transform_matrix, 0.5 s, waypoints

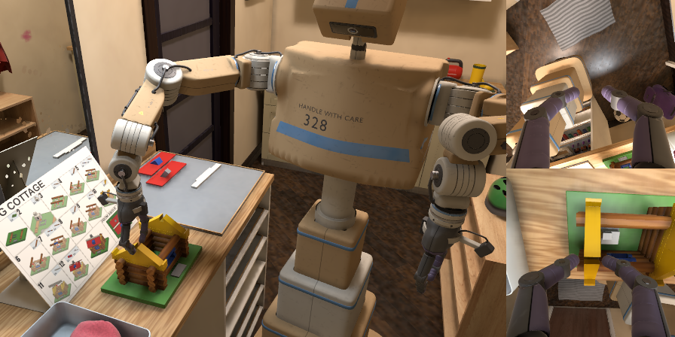R 470 -383 153, -2 -1 -100, -98 -20 3, 29, tips 0 -23 146, 0 23 147. L 372 289 267, 0 0 -100, 97 -25 0, 29, tips 0 23 146, 0 -22 147. Base. Camera 1085 265 841, -78 -40 -48, -47 88 3
right matrix: 0.202 -0.979 -0.025 0.470 -0.979 -0.201 -0.012 -0.383 0.007 0.027 -1.000 0.153; gripper: 0.029; thumb: 0.000 -0.023 0.146; index: 0.000 0.023 0.147
left matrix: 0.253 0.968 -0.002 0.372 0.968 -0.253 0.002 0.289 0.001 -0.002 -1.000 0.267; gripper: 0.029; thumb: 0.000 0.023 0.146; index: 0.000 -0.022 0.147
base: 0.000 0.000 0.000

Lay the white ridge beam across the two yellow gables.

right matrix: 0.193 -0.981 -0.028 0.466 -0.981 -0.192 -0.011 -0.386 0.005 0.030 -1.000 0.166; index: 0.000 0.022 0.147
left matrix: 0.253 0.967 -0.001 0.372 0.967 -0.253 0.001 0.290 0.001 -0.001 -1.000 0.267
